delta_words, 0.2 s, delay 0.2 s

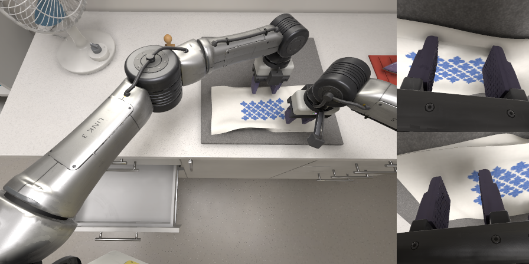R 280 484 236, 1 100 7, -100 1 1, 35. L 208 507 350, 0 99 -15, 100 1 0, 52. Base. Camera 1461, 0 93 36, 100 0 0

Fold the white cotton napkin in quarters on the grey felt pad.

R left 69 up 11 near 3 tipaway 11 open 18 L down 18 near 1 ccw 1 B500500500
